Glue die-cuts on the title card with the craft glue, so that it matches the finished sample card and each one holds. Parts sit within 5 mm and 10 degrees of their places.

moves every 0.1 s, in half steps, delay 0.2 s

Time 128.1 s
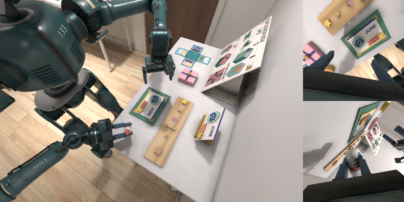C557 R472641310590528532490442581029e371611240 L502627364501600500402501483110e499572439

R500512500470490488500
R500510500468490487500
R500512500468490487500
R500512500467490489500
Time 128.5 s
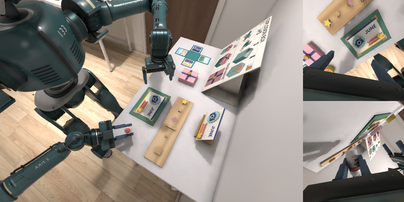C557 R472644309590527533478464591029e372611240 L502627364501600500401501483110e499572439

R499512502469490490500
R500510500474490490500
R500508500478492490500
R500506500483496493500
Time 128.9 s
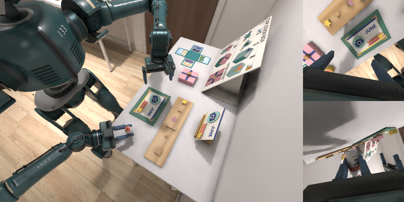C557 R472646310590527533469489594029e373610239 L502627364501600500401501483110e499572439

R500504500490498497500
hold
hold
R498502499
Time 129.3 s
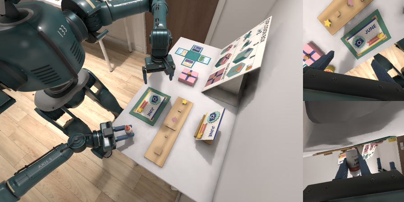C557 R473647309591527533466500594029e374610239 L502627364501600500401501483110e499572439

R498506499
R500510500
R500510500
R500508500
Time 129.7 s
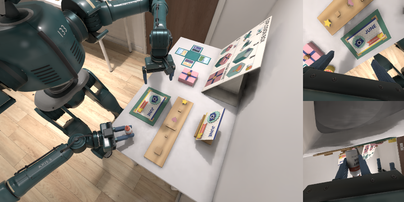C557 R472649309590527533466500594029e374611240 L502627364501600500401501483110e499572439

R500508500
R500508500
R498506499
hold
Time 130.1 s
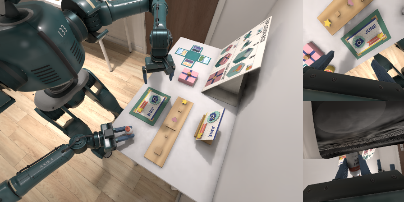C557 R472651309590527533466500594029e373612240 L502627364501600500402501483110e499572439

hold
hold
R500500500500500500531
hold
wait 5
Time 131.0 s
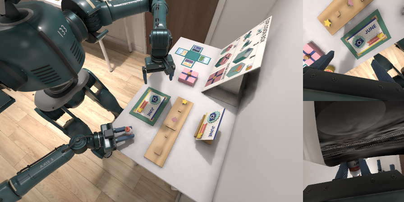C557 R472651309591527533466500594030e373612240 L502627364501600500402501483110e499572439

hold
hold
hold
hold
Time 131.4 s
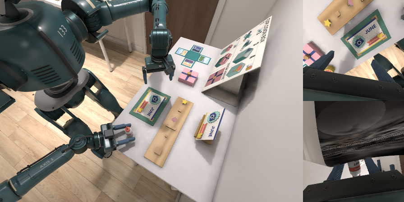C557 R472651309590527533466500594060e373612240 L502627364501600500402501483110e499572439

hold
R497498498500500500530
R489496496
R479494493
R474490490
R472488489
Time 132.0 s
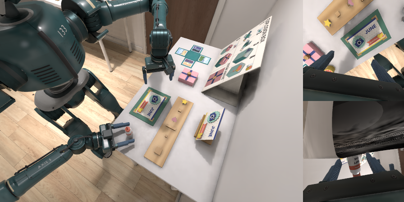C557 R469650308591527533466500594086e370611240 L502627364501600500401501483110e499572439

R471488491
R473488492
R474488490
R474486490
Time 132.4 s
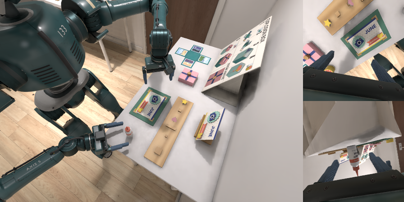C557 R463647306590527533466500594090e364607238 L502627364501600500401501483110e499572439

R475482491
R475482491
R475482491
R476480489
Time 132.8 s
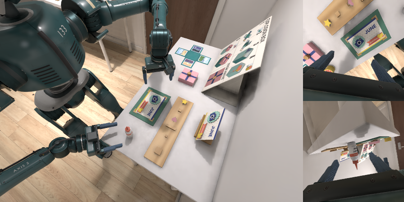C557 R458644304590527533466500594090e357603237 L502627364501600500402501483110e499572439

R478480490
R479482493
R484486496
R490490497
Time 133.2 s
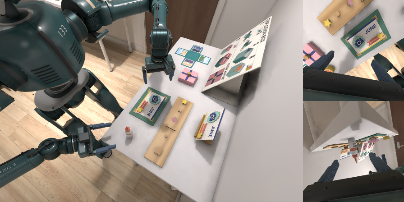C557 R452639302590527533466500594090e351597236 L502627364501600500402501483110e499572439

hold
hold
hold
R500500500
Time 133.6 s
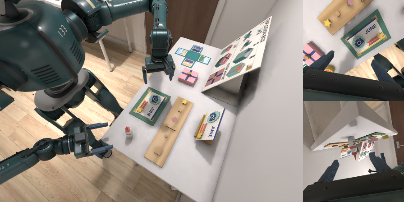C557 R451638301590527533466500594090e350596236 L502627364501600500402501483110e499572439

hold
hold
hold
hold
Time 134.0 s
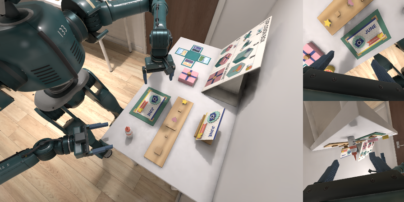C557 R451638301590527533466500594090e350596236 L502627364501600500402501483110e499572439

hold
hold
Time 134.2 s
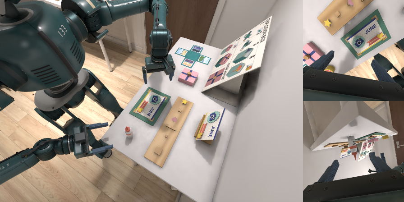C557 R451638301590527533466500594090e350596236 L502627364501600500401501483110e499572439

hold
hold
hold
hold
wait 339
done
